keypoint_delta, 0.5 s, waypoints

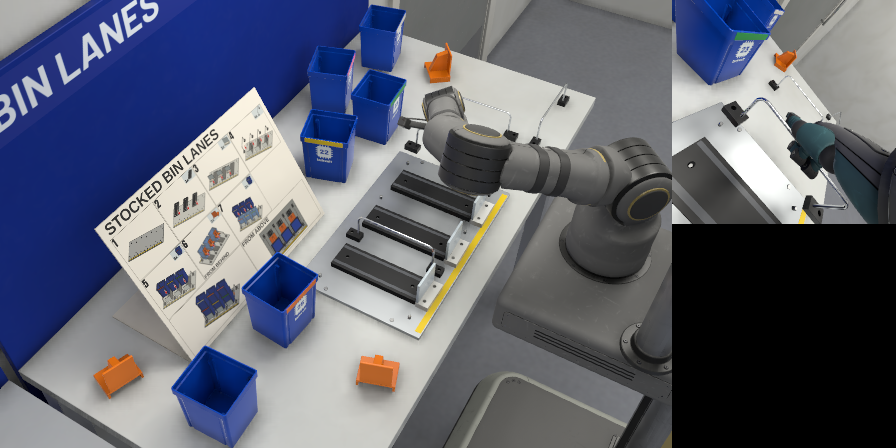R 221 1082 1168, -2 99 -11, 48 10 87, 0, tips 46 84 65, 20 39 47, 4 38 45. Base. Camera 1159, -1 74 68, 100 1 0

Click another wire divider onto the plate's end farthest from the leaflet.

R502519500500501500500501500t501500500i500502499m500503499 B500500500
